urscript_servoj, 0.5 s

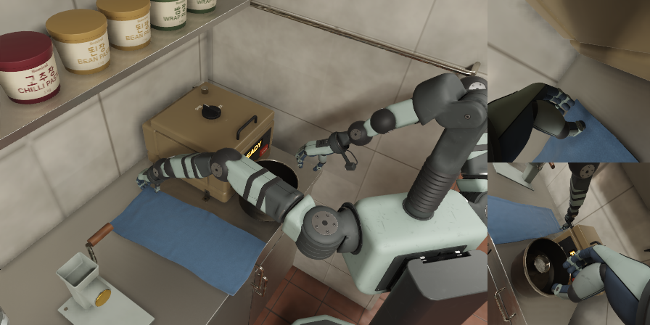R joints 133 10 70 118 31 4 -40, 384 122 247, 11 8 -99, 41 90 12, 32, tips 13 17 104, 18 62 105, 3 62 105, -10 62 102. L joints 100 35 -21 49 -9 -11 15, 567 623 28, 2 2 -100, -74 -67 -3, 31, tips 13 -18 104, 18 -61 105, 3 -63 105, -11 -63 102. Torso joints 772. Camera -389 519 1086, 69 -17 -71, -19 -98 5
servoj([2.3147, 0.1759, 1.2221, 2.0541, 0.5461, 0.0634, -0.7045]) # right
rq_move(153) # right
set_thumb([0.013, 0.017, 0.104]) # right
set_index([0.018, 0.062, 0.105]) # right
set_middle([0.003, 0.062, 0.105]) # right
set_ring([-0.010, 0.062, 0.102]) # right
servoj([1.7462, 0.6113, -0.3586, 0.8509, -0.1534, -0.1839, 0.2542]) # left
rq_move(156) # left
set_thumb([0.013, -0.018, 0.104]) # left
set_index([0.018, -0.061, 0.105]) # left
set_middle([0.003, -0.063, 0.105]) # left
set_ring([-0.011, -0.063, 0.102]) # left
set_torso([0.772])

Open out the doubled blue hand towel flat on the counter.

servoj([2.1801, -0.0398, 1.2083, 2.0096, 0.4226, 0.1646, -1.0065]) # right
servoj([1.7531, 0.6098, -0.3619, 0.8582, -0.1531, -0.1817, 0.2522]) # left
rq_move(154) # left
set_thumb([0.013, -0.017, 0.104]) # left
set_index([0.018, -0.061, 0.106]) # left
set_middle([0.004, -0.062, 0.106]) # left
set_ring([-0.011, -0.062, 0.102]) # left
set_torso([0.771])
